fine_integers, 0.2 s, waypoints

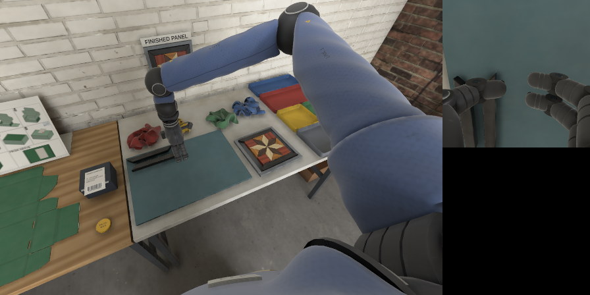R 720 -16 877, 0 0 -100, -99 -12 0, 26, tips 0 -25 159, 15 24 160, -15 24 161. Camera 133 -29 1537, 63 -21 -75, -31 -95 0
71983,-1612,87681,23509,-20768,-9,2587,0,-2470,15888,1517,2368,16038,-1517,2367,16052

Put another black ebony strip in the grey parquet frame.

74005,4432,87452,23587,-20815,33,2593,0,-2465,15897,1517,2302,16031,-1517,2302,16047
